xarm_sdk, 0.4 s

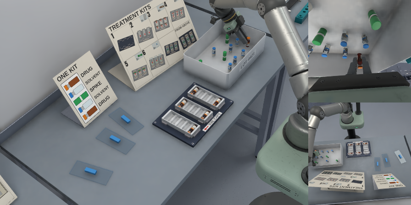R 501 -329 74, -59 -17 -79, 27 -96 0, 15. Camera -238 1083 1312, 48 -50 -72, -77 -64 -6
arm.set_servo_cartesian([500.8, -328.6, 73.5, -180.0, 37.8, 15.7])
arm.set_gripper_position(114)

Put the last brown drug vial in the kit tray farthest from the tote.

arm.set_servo_cartesian([502.9, -252.4, 152.4, -177.1, 25.4, 3.0])
arm.set_gripper_position(82)
